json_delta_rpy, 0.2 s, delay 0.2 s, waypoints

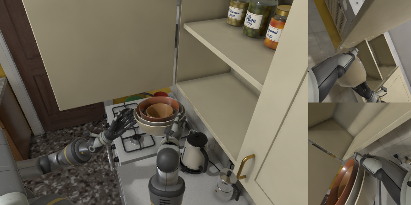R 524 -352 590, 58 81 -9, 77 -59 -24, 28, tips 57 74 72, 28 111 90, 5 117 97, -17 110 92, -38 93 80. L 462 -194 551, -30 -75 58, -94 13 -32, 26, tips 47 -87 62, 23 -120 82, 2 -131 83, -13 -124 80, -34 -103 72. Camera -68 -594 1192, 70 35 -62, 44 -90 0

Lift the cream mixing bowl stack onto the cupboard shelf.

{"right": {"position": {"x": 1.5, "y": -14.4, "z": 93.1}, "rotation": {"roll": 0.0, "pitch": -0.8, "yaw": 2.9}, "grip": 0.17, "thumb": {"thumb_x": 0.1, "thumb_y": -0.2, "thumb_z": 0.1}, "index": {"index_x": -1.9, "index_y": -31.8, "index_z": 13.8}, "middle": {"middle_x": -0.5, "middle_y": -12.3, "middle_z": 7.2}, "ring": {"ring_x": -1.0, "ring_y": -8.0, "ring_z": 5.0}, "little": {"little_x": -0.1, "little_y": 0.0, "little_z": 0.0}}, "left": {"position": {"x": 8.8, "y": -29.1, "z": 89.8}, "rotation": {"roll": 0.5, "pitch": -2.1, "yaw": -3.6}, "grip": 0.12, "thumb": {"thumb_x": 0.0, "thumb_y": 0.0, "thumb_z": -0.1}, "index": {"index_x": -0.6, "index_y": 0.0, "index_z": -0.1}, "middle": {"middle_x": -8.9, "middle_y": 16.2, "middle_z": 14.0}, "ring": {"ring_x": -2.9, "ring_y": 16.6, "ring_z": 14.9}, "little": {"little_x": -0.4, "little_y": -1.0, "little_z": 0.1}}}
